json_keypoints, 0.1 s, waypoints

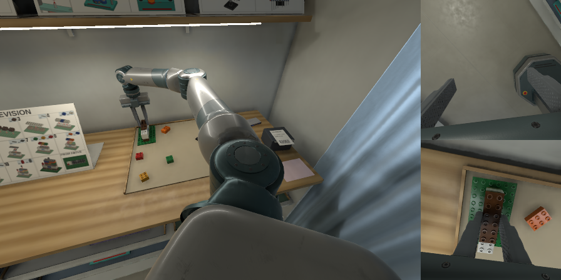R 646 -637 85, 0 0 -100, -82 -57 0, 31. L 495 489 425, 0 0 -100, 0 -100 0, 128. Base. Head -72 41. Camera 80 -81 579, 22 -72 -66, -95 -30 0
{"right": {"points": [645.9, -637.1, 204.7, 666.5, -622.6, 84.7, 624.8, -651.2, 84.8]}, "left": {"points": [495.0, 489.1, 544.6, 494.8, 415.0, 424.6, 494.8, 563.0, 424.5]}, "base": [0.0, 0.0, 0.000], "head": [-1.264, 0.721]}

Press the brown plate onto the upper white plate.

{"right": {"points": [643.6, -638.6, 183.1, 650.8, -632.5, 63.1, 633.8, -644.0, 63.2]}, "left": {"points": [494.1, 490.7, 544.3, 494.0, 416.6, 424.4, 494.0, 564.6, 424.3]}, "base": [-0.1, 0.0, 0.000], "head": [-1.260, 0.720]}
